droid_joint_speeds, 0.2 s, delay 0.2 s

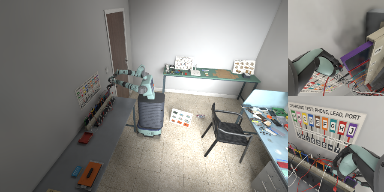R joints 121 15 -54 63 88 -86 113, 575 214 1153, 4 58 -81, 100 0 5, 0, tips 15 32 91, 16 43 92, 6 37 56. L joints 112 2 -108 31 89 -118 71, 687 86 955, -4 94 -33, -100 -6 -5, 0, tips 14 -32 104, 18 -45 106, 3 -44 105. Torso joints 156. Base. Camera -231 1957 2147, 14 -82 -55, -99 -16 -1

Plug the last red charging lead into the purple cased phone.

[0.00, -0.01, 0.00, -0.02, 0.00, 0.01, -0.02, 1.00, 0.000, 0.000, 0.000, 0.000, 0.000, 0.000, 0.000, 0.000, 0.000, -0.01, 0.04, -0.02, 0.11, -0.03, 0.01, 0.11, 1.00, 0.000, 0.000, 0.000, 0.000, 0.000, 0.000, 0.000, 0.000, 0.000, -0.001, 0.000, 0.000, 0.00]
